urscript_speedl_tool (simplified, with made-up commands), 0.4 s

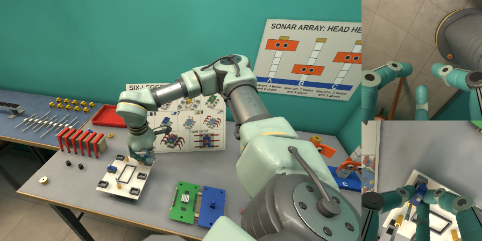R -122 506 425, 3 100 9, -23 9 -97, 7, tips 0 -17 147, 6 6 145, -7 6 145. L -431 321 -79, 0 100 0, 68 0 74, 30, tips 0 23 147, 20 -11 147, -20 -11 147. Base. Head -47 38. Camera 603, 0 62 79, 100 0 0

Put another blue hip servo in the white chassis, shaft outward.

right: speedl(in_tool([0.000, 0.000, 0.000, 0.00, 0.00, 0.00]), a=5)
right: rq_move(255)
right: set_thumb([0.000, 0.000, 0.000])
right: set_index([0.000, 0.000, 0.000])
right: set_middle([0.000, 0.000, 0.000])
left: speedl(in_tool([-0.001, 0.001, -0.001, 0.00, 0.00, 0.00]), a=5)
left: rq_move(201)
left: set_thumb([0.000, 0.000, 0.000])
left: set_index([0.000, 0.000, 0.000])
left: set_middle([0.000, 0.000, 0.000])
set_base([0.000, 0.000, 0.000])
set_head([0.00, 0.00])
